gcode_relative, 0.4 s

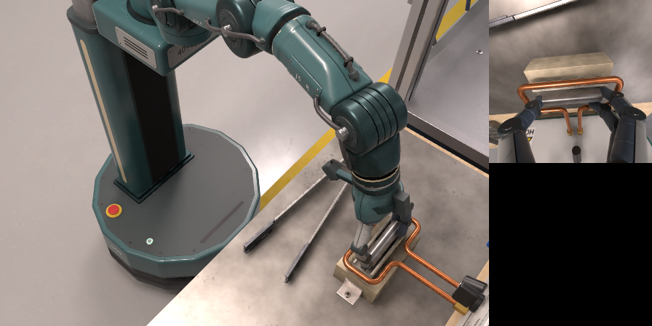R 690 -171 68, 31 1 -95, 4 100 3, 67, tips 0 -43 122, 10 45 123, -10 32 123. Camera 780 -579 753, -39 45 -81, 75 66 0

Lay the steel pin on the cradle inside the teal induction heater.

G91 G1 X0.0 Y0.0 Z0.0 A0.0 B0.0 C0.0 S73.0
M100 (thumb) 0.0 -21.7 1.2
M100 (index) 0.0 25.3 0.9
M100 (middle) 0.0 7.3 0.1
